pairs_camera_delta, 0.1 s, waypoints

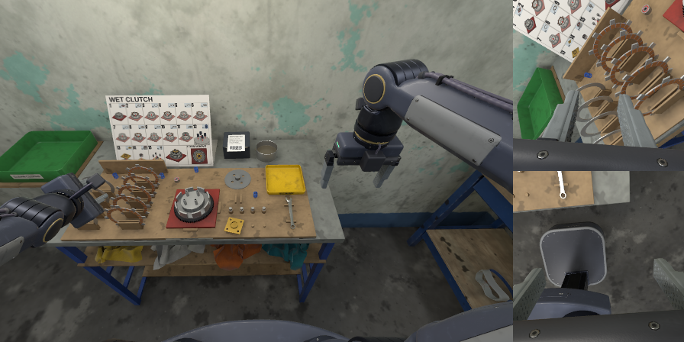R 212 24 514, 0 70 72, 100 -1 1, 110. L -418 49 599, -18 -16 97, 50 84 23, 39. Base. Camera 723, 0 -70 -72

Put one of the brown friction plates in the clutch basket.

R: position x=+1 y=+0 z=+1 | L: position x=-10 y=+21 z=+22 rotation rx=+7.8 ry=-0.4 rz=+8.3 | base forward=+0 left=-1 turn_left=+0.0
